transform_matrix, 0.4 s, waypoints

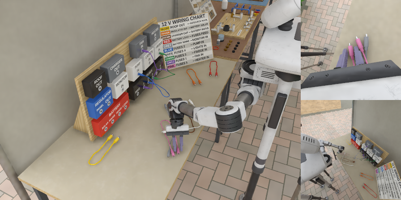R 496 297 17, -27 48 -84, 87 49 0, 21. Base. Camera 145 1166 1051, 39 -69 -61, -88 -46 -4
matrix: -0.412 0.869 -0.273 0.496 0.727 0.494 0.477 0.297 0.550 -0.001 -0.835 0.017; gripper: 0.021
base: 0.000 0.000 0.000

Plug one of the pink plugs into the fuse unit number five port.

matrix: -0.412 0.869 -0.273 0.496 0.726 0.494 0.478 0.297 0.550 -0.001 -0.835 0.016; gripper: 0.000
